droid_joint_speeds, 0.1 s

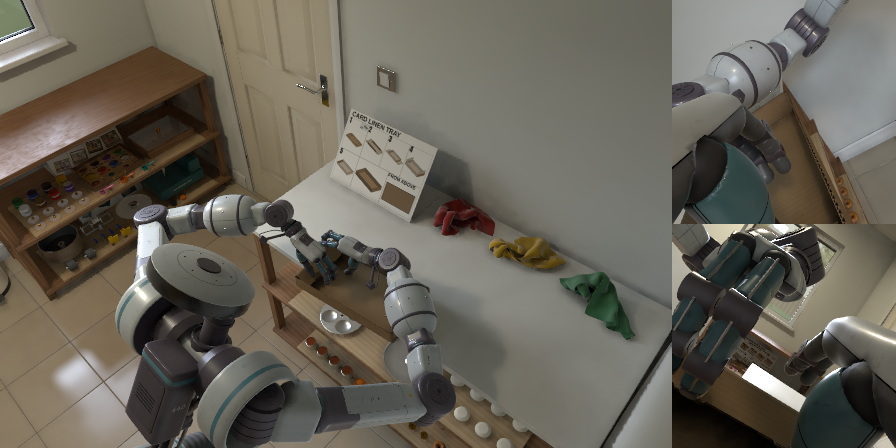R joints 95 30 -66 94 124 -46 -62, 691 152 862, -7 62 -78, -10 77 63, 115, tips 24 -6 152, 30 129 154, 6 129 154. L joints 90 64 -57 122 109 -53 -40, 591 126 870, 3 -29 -96, -11 95 -29, 55, tips 21 -21 153, 30 -96 155, 6 -96 154. Torso joints 306. Base. Camera -144 -809 2293, 47 53 -71, 71 -70 -6

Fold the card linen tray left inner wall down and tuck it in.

[0.34, -0.06, -0.15, -0.03, -0.18, -0.20, 0.29, 0.08, -0.007, 0.023, 0.022, 0.000, -0.030, 0.003, 0.000, -0.028, 0.000, 0.01, 0.00, 0.00, 0.02, -0.02, 0.00, 0.02, 0.50, 0.000, 0.000, 0.000, 0.000, 0.000, 0.000, 0.000, 0.000, 0.000, 0.001, 0.000, 0.000, 0.00]
